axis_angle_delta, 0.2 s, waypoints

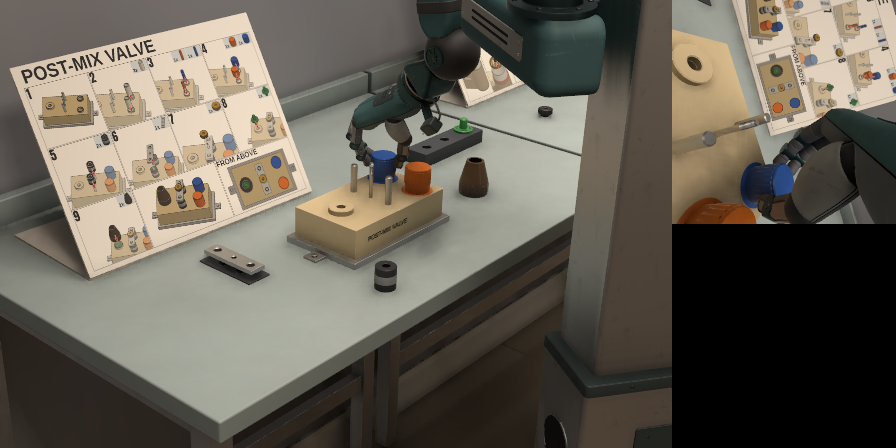R 428 198 89, 31 -21 -93, 57 82 0, 31, tips 15 24 124, 21 70 125, 4 71 125. Base. Camera -1076 645 731, 87 -22 -43, -24 -97 1

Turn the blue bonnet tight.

position: 0.1 0.0 0.0; rotation: 0.42 0.47 -0.78 17.4; gripper: 1.6; thumb: 0.2 1.8 -0.4; index: 0.0 -1.2 -0.3; middle: 0.0 -0.5 -0.1
base: 0.0 0.0 0.0
